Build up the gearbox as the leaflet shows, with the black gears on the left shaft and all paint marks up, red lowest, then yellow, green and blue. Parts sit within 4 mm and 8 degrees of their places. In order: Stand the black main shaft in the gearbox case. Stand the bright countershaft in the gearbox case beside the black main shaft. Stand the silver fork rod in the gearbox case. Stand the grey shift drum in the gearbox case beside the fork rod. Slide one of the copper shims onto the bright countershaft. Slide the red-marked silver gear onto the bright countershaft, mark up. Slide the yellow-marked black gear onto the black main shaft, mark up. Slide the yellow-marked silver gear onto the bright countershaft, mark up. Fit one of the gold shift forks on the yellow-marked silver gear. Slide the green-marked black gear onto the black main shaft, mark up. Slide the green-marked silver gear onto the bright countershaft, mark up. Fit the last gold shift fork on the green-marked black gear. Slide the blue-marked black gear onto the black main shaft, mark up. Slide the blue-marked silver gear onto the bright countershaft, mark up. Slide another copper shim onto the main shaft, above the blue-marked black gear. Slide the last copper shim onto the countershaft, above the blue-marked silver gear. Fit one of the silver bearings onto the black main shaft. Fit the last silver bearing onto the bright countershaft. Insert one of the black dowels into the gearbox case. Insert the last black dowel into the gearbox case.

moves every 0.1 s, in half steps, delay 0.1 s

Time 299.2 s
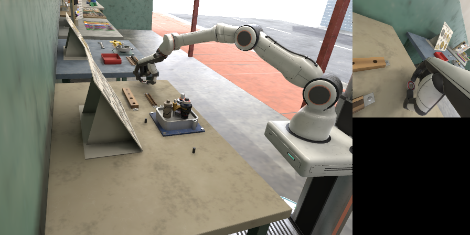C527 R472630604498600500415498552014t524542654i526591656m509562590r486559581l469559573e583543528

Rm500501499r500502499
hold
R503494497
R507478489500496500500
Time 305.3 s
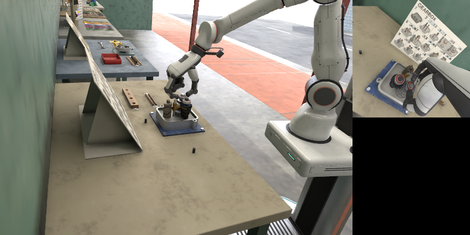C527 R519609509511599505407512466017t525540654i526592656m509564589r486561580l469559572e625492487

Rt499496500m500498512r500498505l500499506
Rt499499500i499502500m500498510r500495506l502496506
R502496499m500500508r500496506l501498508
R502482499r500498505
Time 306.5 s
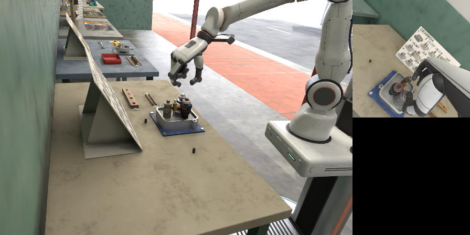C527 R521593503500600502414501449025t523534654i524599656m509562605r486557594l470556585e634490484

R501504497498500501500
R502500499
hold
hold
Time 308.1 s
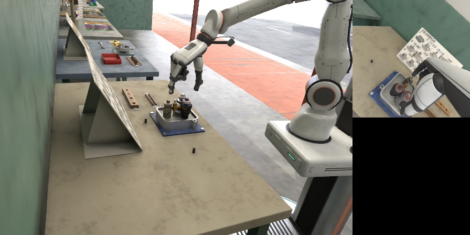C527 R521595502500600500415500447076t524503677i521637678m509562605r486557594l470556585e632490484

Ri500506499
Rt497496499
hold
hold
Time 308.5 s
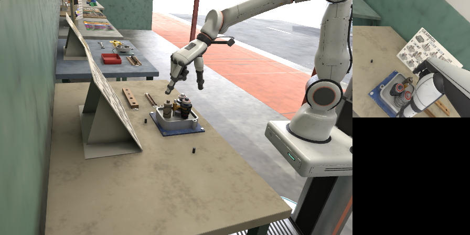C527 R521595502500600500415500447099t521484675i521647677m509562605r486557594l470556585e632490484

hold
R505488484500498500500t500507501i500494501
R508480466503494501500t500512501i500488501
R513490439506490504500t500515501i500489500
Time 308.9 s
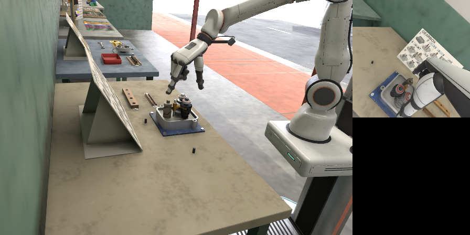C527 R521594500499600500415500447094t521486675i521641679m509562605r486557594l470556585e633490484

R518510416508488506500t500511501i500492499
R520524403508486506500i500492499
R519528401509486508500i500488500
R519530401507484508500t500501498i500488500
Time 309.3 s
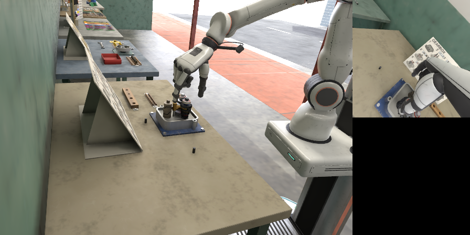C527 R524596485496600506420500440073t521502679i521630678m509562605r486557594l470556585e640489480

R521530400507484508500t500507499i500487500
R522534402504486507500t500511500i500488500
R522538402504486507500t500511500i500488500
R518546410505486509500t500512500i500488500
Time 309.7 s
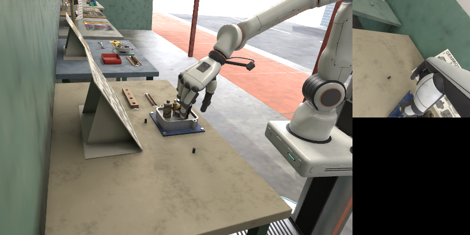C527 R528603464490599512427501432059t521507677i521614678m509562605r486557594l470556585e645489478

R516552421503488508500t500511500i500488500
R513558443502490506500t500511500i500488500
R509558463t500511500i500488500
R507548483t500511500i500489500
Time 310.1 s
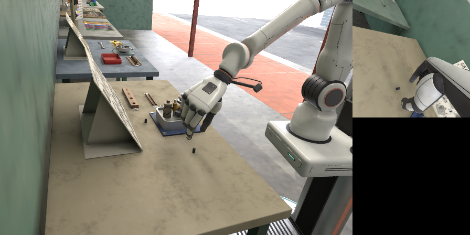C527 R530616446484597516434501425036t521523677i522597678m509562605r486557594l470556585e641489477

R503530497t500511500i500495500
R501514502t500512500i500496500
R501504502498498501500t500512500
Rt500501500
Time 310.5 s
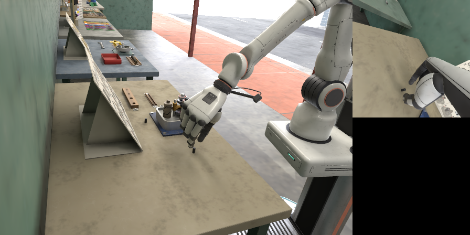C527 R531622445484598515434500425020t521535677i522590678m509562605r486557594l470556585e635489476

Rt500506498i501492498m500500498r500500498l500500498
Rt500503500i500500499m500500501r499500500l500500499
Rt500505499i500497499m499500500
Rt501509498i501493498m500500497r500501497l500500498
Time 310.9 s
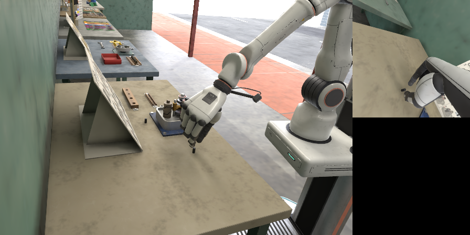C527 R531622445483598514435500424009t522543676i522585677m509562605r486557593l470556584e635489476

Rt501516495i502485495r500500496l501500496
Rt501513496i502488496m500500495r500500496l501501496
R501500502t499492502i498510503m500500504r500500503l500500503
R499512504t499490504i498515505m500500503r500500503l500500503
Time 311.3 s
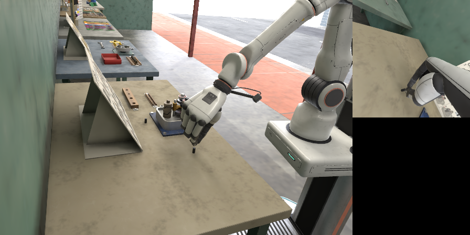C527 R531622445483598514435500424000t523555673i524574674m509562600r486557589l470556580e635489476

R500524506503502501500i498513504r500500503
R502528506m500500501r500500501l500500501
R501524504r500500501
R501518504
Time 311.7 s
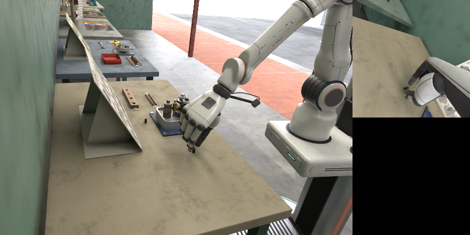C527 R531627446483597515434501425008t521545677i522588678m509562605r486557593l469556584e632490475

R501514502
hold
hold
hold
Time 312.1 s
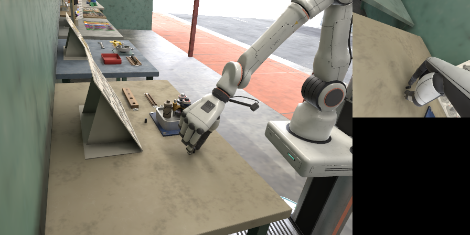C527 R531629446483597516434501425009t522545677i522588678m509562605r486557594l469556584e629490475

hold
Rt500502500i500497500
Rt500505500i500495500
Ri501494500
Rt500505500i501494500
Rt500504500i501494500
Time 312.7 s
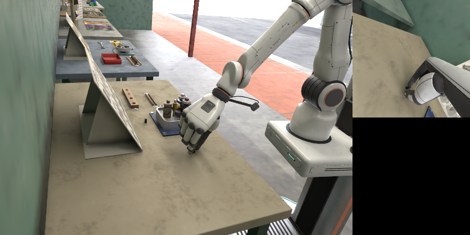C527 R531629446483597515434500425002t522549677i522583678m509562605r486557594l469556584e629490475

Rt499504500i500494500
Rt499500500i500498500
Rt500504498i500495498m500500499r500500499l501500499
Rt501508497i501492496m500499495r500500496l501501496
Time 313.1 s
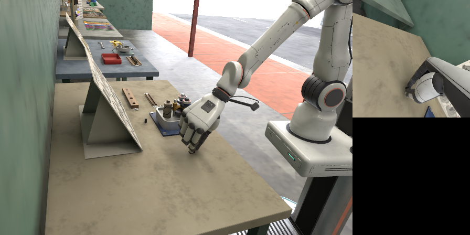C527 R531629446483597515434500425000t521551677i523579679m509562605r486557594l469556584e629490475

Rt501510497
Ri501492497m500500495r500500496l501501496
R501492502m500500495r500500496l501501497
R501482502t501508498r500500496l501501497
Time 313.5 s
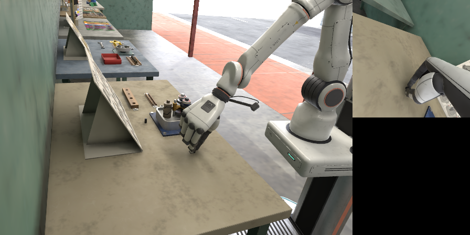C527 R531629446483597515434500425000t521552676i523579678m509561600r486557589l470557580e629490475

R502466506m500500496r500501496l500501497
R503454516498504501500m500500496r500501496l500501497
R504444543498512501500
R505446570498518501500m500500496r500501496l500501497
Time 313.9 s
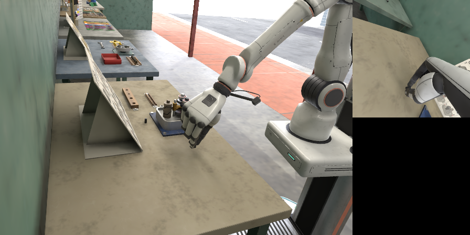C527 R531623447483597515433500426000t521553676i523579678m509562595r486558585l470558576e635489476

R505456591499522503500
R506470599499526503500m500501497r499501497l500501497
R506480606499528503500
R507488603499526503500m500502498r499502499
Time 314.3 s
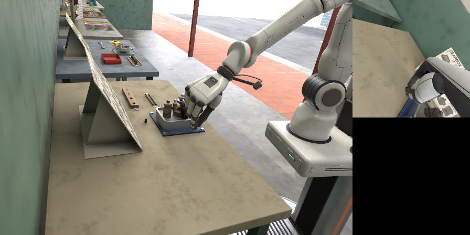C527 R532614462483597515424497435000t521553676i523579678m509562592r486559581l469559573e648489478

R507500590501524502500
R506512574503520501500
R503522546503512501500
R503528520
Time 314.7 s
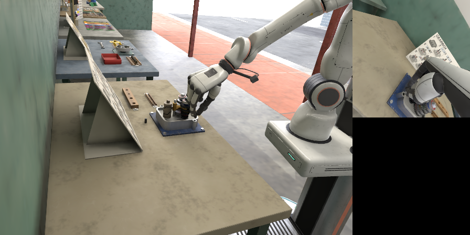C527 R533612484483597516413493452000t521553676i523579678m509564590r486560580l469560572e651489477

R502522506504502499500
R501508502
hold
hold
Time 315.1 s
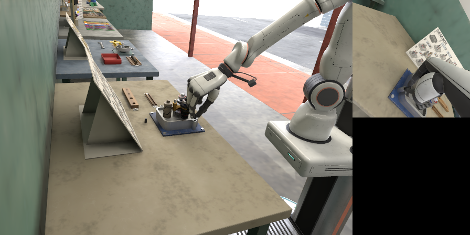C527 R533616486484597518412494454000t521553676i523579678m509564590r486560580l469560572e648489477

hold
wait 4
R500502500501500502500
R500506500
R500510500
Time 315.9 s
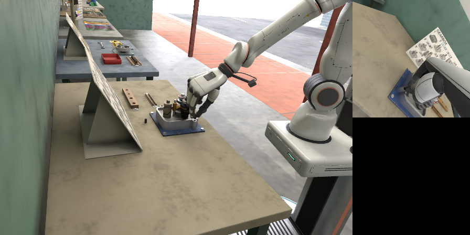C527 R533616486483597518412494454000t521553676i523579678m509564590r486560580l469560572e648489477

R500510500
R502510499
R502510499
hold
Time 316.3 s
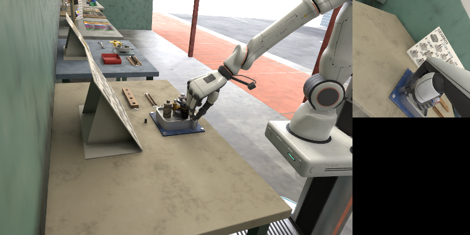C527 R533618486483597519412494454000t521553676i523579678m509564590r486560580l469560572e646489478

hold
hold
R500494500
R500486500
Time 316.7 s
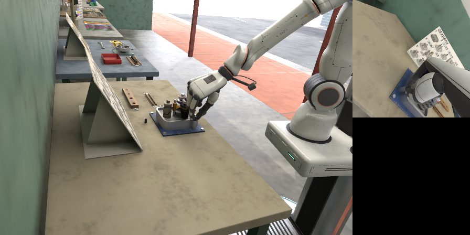C527 R533618486483597519412494454000t521553676i523579678m509564590r486560580l469560572e646488478

R500484500
hold
hold
hold
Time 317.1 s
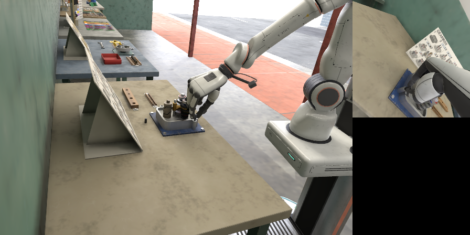C527 R533616486483597519412494454000t521553676i523579678m509564590r486560580l469560572e648489477

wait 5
R501500502
R501500502499500498500
R501502502499500496500
R499502503
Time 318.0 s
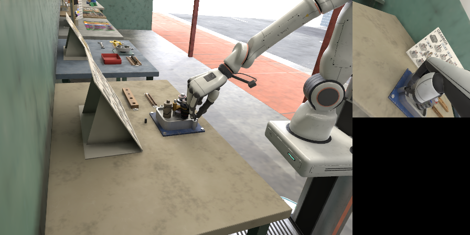C527 R533616486484597518412494454000t521553676i523579678m509564590r486560580l469560572e648489477

R498504501501500497500t502508498r500501499
R500508500
R502510499
R503510501
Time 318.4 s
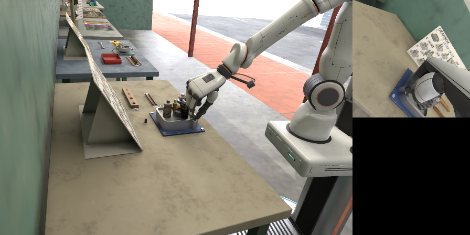C527 R533618486486597519412496453000t522553676i523579678m509564590r486561579l469560572e646489478

hold
hold
hold
Rt501504499i501496499
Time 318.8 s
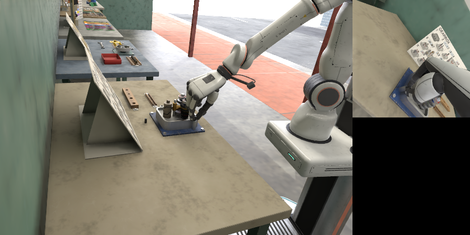C527 R533618486486597519412496454000t522553676i523579678m509564590r486561579l469560572e645488478

Rt500499500i500499500
Ri500501500
Rt500498500i500501499
Rt500497500i500502499
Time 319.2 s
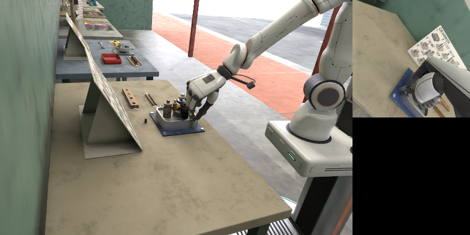C527 R533618486486597519411496454000t522553676i523581679m509564590r486561579l469560572e645489478

Rt500496500i499502499
Rt500491501i499507500m500498504r500498505l501498505
Rt500489501m500499505l500498505
Rt500488502m499498510r500496506l501497508
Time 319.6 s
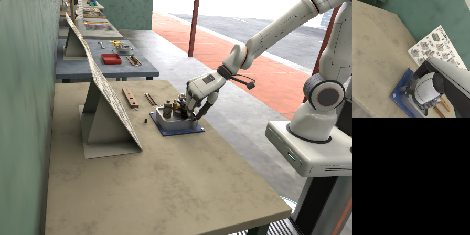C527 R533619486486597519412496454001t522552675i522583677m510564590r486560580l469559573e645489478

Rt500489502m499499506r500499507l500499505
R501494502t500492501l500500504
R500480500m500500503r500500506l500500502
R494454500498498501500t500503500m500500503r500500503l501500502
